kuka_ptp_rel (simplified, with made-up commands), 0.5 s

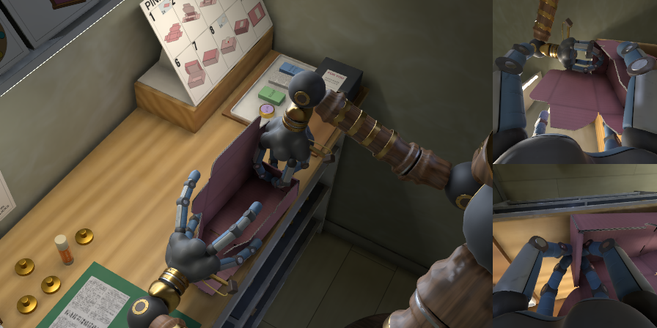R joints -61 4 53 110 5 -105 -33, 565 -104 837, 11 17 -98, 72 67 20, 12, tips 0 -18 173, 16 1 172, 2 14 173, -16 -3 173. L joints 73 31 -95 74 131 -79 -63, 574 107 924, 1 -100 9, -71 -7 -70, 195, tips 0 109 179, 107 0 179, 0 -108 179, -111 -1 178. Torso joints 458. Base. Camera 171 737 1983, 32 -56 -77, -85 -53 4

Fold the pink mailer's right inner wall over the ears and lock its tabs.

R: PTP_REL {A1 0.06, A2 -0.23, A3 -0.09, A4 -0.69, A5 0.18, A6 0.79, A7 0.03}
R: GRIP(0.0)
R: SET_thumb({thumb_x 0.0, thumb_y 2.7, thumb_z -1.0})
R: SET_index({index_x -2.8, index_y 0.0, index_z -1.9})
R: SET_middle({middle_x -1.7, middle_y -3.3, middle_z -2.2})
R: SET_ring({ring_x 3.3, ring_y 1.3, ring_z -2.1})
L: PTP_REL {A1 -0.19, A2 0.03, A3 0.12, A4 -0.13, A5 0.06, A6 0.00, A7 -0.01}
L: GRIP(191.3)
L: SET_thumb({thumb_x 0.0, thumb_y -2.0, thumb_z -0.3})
L: SET_index({index_x -2.9, index_y 0.0, index_z 0.4})
L: SET_middle({middle_x 0.0, middle_y 1.6, middle_z 1.1})
L: SET_ring({ring_x 1.8, ring_y 0.7, ring_z 0.9})
